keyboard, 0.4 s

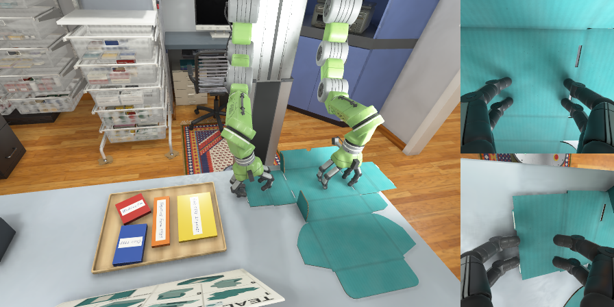R 110 609 521, 28 96 5, 94 -29 18, 45, tips 18 -31 131, 18 30 131, -18 30 131, -18 -35 132. L 409 602 565, 0 100 -2, 98 0 18, 80, tips 18 48 146, 18 -48 146, -18 -48 146, -18 49 147. Base. Camera 1500, 3 65 76, 100 -5 0

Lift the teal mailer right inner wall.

R> d3 r18 w1 x1 ring 0 4 -1 L> x3
